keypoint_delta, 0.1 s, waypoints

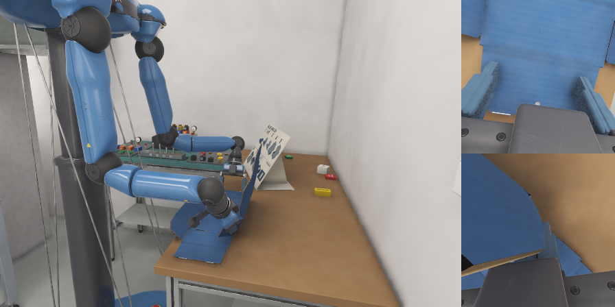R 16 459 813, 26 79 56, 57 34 -75, 6. L 21 488 1189, -8 91 -41, -98 0 19, 94. Base. Camera 507, 1 25 97, 100 -3 0

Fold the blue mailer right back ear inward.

R487493524526517464512509469 L499502499501501500501501501 B500500500
